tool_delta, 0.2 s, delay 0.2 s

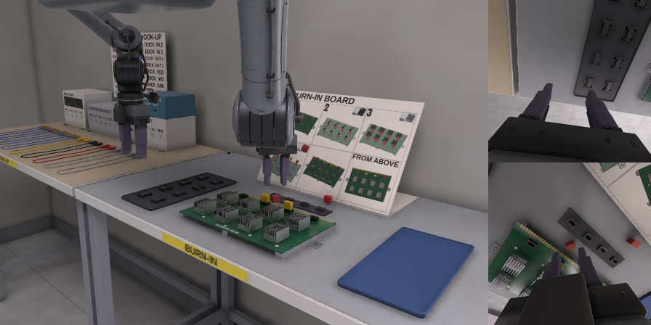R 83 336 1056, 0 100 0, 99 0 16, 32. L -300 280 1155, 0 100 0, 74 0 -68, 60. Base. Camera 403, 0 26 96, 100 -1 0

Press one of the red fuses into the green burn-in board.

R502503514500500471500 L500500500
